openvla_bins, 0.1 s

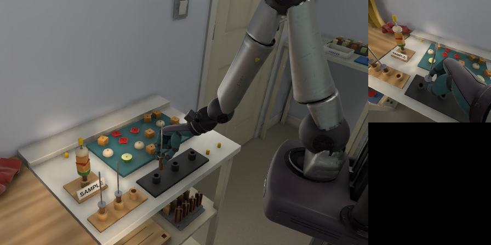R -69 109 956, -37 92 16, -78 -40 49, 2, tips 15 34 124, 16 58 125, 7 45 62, -10 43 56, -22 42 51. Camera 710, 9 -83 -55

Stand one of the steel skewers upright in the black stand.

126 130 126 129 127 129 0 128 128 128 128 128 128 128 128 128 128 128 128 128 128 128
